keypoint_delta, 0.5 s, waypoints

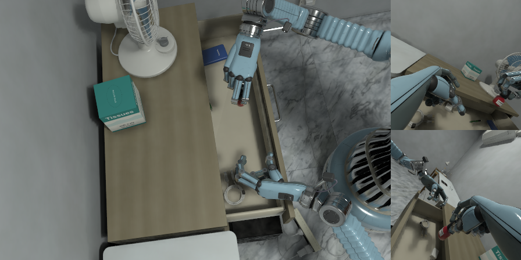R 26 951 469, -12 98 -14, -28 -17 -94, 13, tips 18 75 127, 26 103 128, 6 105 128, -9 64 57, -22 62 51. L 63 1023 288, -16 32 93, 99 1 16, 60, tips 16 -50 128, 25 -127 128, 7 -127 127, -9 -63 71, -20 -61 62. Camera 1269, -11 93 35, 99 11 0

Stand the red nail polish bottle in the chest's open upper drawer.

R467555602503497483529502505t501514494i498490498m500489496r500500500l500500500 L502497477504499502495499500t500500500i500500501m500499500r500500500l500500499
